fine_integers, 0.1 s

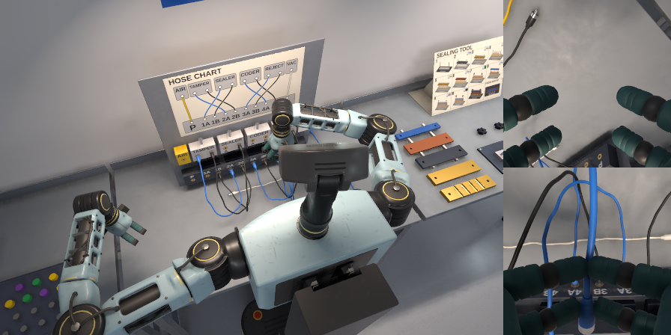R 447 -90 227, -1 -1 -100, 3 100 -1, 0, tips 19 -6 108, 19 7 108, -19 12 108, -19 -12 108. L 331 461 221, 9 -12 -99, 76 65 -1, 40, tips 19 28 113, 19 -28 113, -19 -28 112, -19 28 112. Base. Camera -204 205 1115, 58 -16 -80, -32 -95 -4
44720,-9025,22650,-535,-31324,172,0,1864,-614,10770,1857,736,10784,-1857,1160,10763,-1857,-1200,10760,33050,46135,22112,12655,27301,-1006,4015,1860,2824,11277,1857,-2811,11266,-1857,-2795,11222,-1857,2806,11229,0,0,0

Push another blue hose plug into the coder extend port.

47362,-3087,21094,287,-31557,25,0,1868,102,10209,1857,-358,9895,-1857,48,9984,-1857,-67,9985,33072,46164,22087,12651,27292,-1034,4054,1860,2801,11201,1857,-2815,11213,-1857,-2820,11230,-1857,2845,11237,2,2,2
